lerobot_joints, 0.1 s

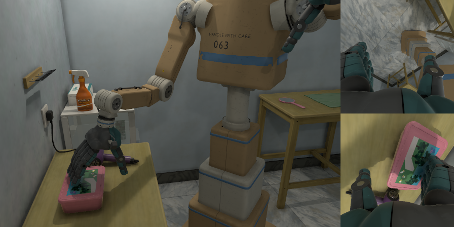R joints 25 10 78 4 -90 31, 587 -284 75, 20 -9 -98, 87 -43 22, 156, tips 0 -96 181, 43 93 184, 14 93 184, -14 93 184, -43 93 184. L joints 25 121 134 -51 87 -46, 282 338 529, 0 0 -100, 0 -100 0, 156, tips 0 97 180, 43 -93 183, 14 -93 183, -14 -93 183, -43 -93 183. Torso joints 630. Camera 1136 425 626, -76 -54 -36, -57 82 -1
{"right_j1.pos": 24.7, "right_j2.pos": 9.5, "right_j3.pos": 78.0, "right_j4.pos": 4.4, "right_j5.pos": -90.1, "right_j6.pos": 31.0, "right_grip.pos": 100, "right_thumb_x.pos": 0.0, "right_thumb_y.pos": -96.0, "right_thumb_z.pos": 180.6, "right_index_x.pos": 42.7, "right_index_y.pos": 93.3, "right_index_z.pos": 183.8, "right_middle_x.pos": 14.2, "right_middle_y.pos": 93.3, "right_middle_z.pos": 183.8, "right_ring_x.pos": -14.2, "right_ring_y.pos": 93.3, "right_ring_z.pos": 183.8, "right_little_x.pos": -42.7, "right_little_y.pos": 93.3, "right_little_z.pos": 183.8, "left_j1.pos": 25.0, "left_j2.pos": 120.9, "left_j3.pos": 133.7, "left_j4.pos": -50.8, "left_j5.pos": 87.1, "left_j6.pos": -46.5, "left_grip.pos": 100, "left_thumb_x.pos": 0.0, "left_thumb_y.pos": 96.6, "left_thumb_z.pos": 180.2, "left_index_x.pos": 42.7, "left_index_y.pos": -93.4, "left_index_z.pos": 183.4, "left_middle_x.pos": 14.2, "left_middle_y.pos": -93.4, "left_middle_z.pos": 183.4, "left_ring_x.pos": -14.2, "left_ring_y.pos": -93.4, "left_ring_z.pos": 183.4, "left_little_x.pos": -42.7, "left_little_y.pos": -93.4, "left_little_z.pos": 183.4, "t1.pos": 630.1}

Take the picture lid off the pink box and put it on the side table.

{"right_j1.pos": 31.2, "right_j2.pos": 11.8, "right_j3.pos": 69.6, "right_j4.pos": 8.1, "right_j5.pos": -91.5, "right_j6.pos": 37.9, "right_grip.pos": 100, "right_thumb_x.pos": 0.0, "right_thumb_y.pos": -95.8, "right_thumb_z.pos": 180.6, "right_index_x.pos": 42.7, "right_index_y.pos": 93.4, "right_index_z.pos": 183.9, "right_middle_x.pos": 14.2, "right_middle_y.pos": 93.4, "right_middle_z.pos": 183.9, "right_ring_x.pos": -14.2, "right_ring_y.pos": 93.4, "right_ring_z.pos": 183.9, "right_little_x.pos": -42.7, "right_little_y.pos": 93.4, "right_little_z.pos": 183.9, "left_j1.pos": 25.1, "left_j2.pos": 120.8, "left_j3.pos": 133.8, "left_j4.pos": -50.9, "left_j5.pos": 87.3, "left_j6.pos": -46.4, "left_grip.pos": 100, "left_thumb_x.pos": 0.0, "left_thumb_y.pos": 96.6, "left_thumb_z.pos": 180.2, "left_index_x.pos": 42.7, "left_index_y.pos": -93.4, "left_index_z.pos": 183.4, "left_middle_x.pos": 14.2, "left_middle_y.pos": -93.4, "left_middle_z.pos": 183.4, "left_ring_x.pos": -14.2, "left_ring_y.pos": -93.4, "left_ring_z.pos": 183.4, "left_little_x.pos": -42.7, "left_little_y.pos": -93.4, "left_little_z.pos": 183.4, "t1.pos": 630.1}
